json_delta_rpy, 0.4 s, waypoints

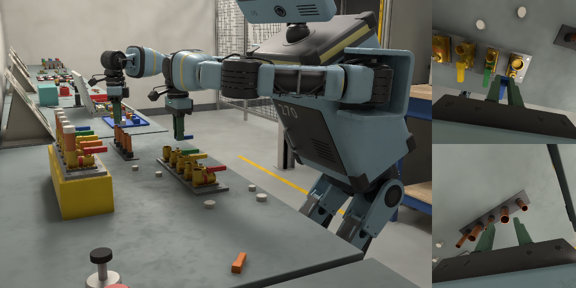R 577 -441 106, 0 0 -100, -32 -95 0, 40. L 451 -143 94, 0 0 -100, 2 -100 0, 16. Base. Camera 877 1118 408, -39 -89 -25, -91 40 -1

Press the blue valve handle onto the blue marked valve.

{"right": {"position": {"x": -0.3, "y": -0.1, "z": -0.6}}, "left": {"position": {"x": -0.4, "y": -14.5, "z": -8.9}, "rotation": {"roll": 0.0, "pitch": 0.0, "yaw": -0.5}, "grip": 0.11}, "base": {"forward": -0.1, "left": 0.1, "turn_left": 0.0}}
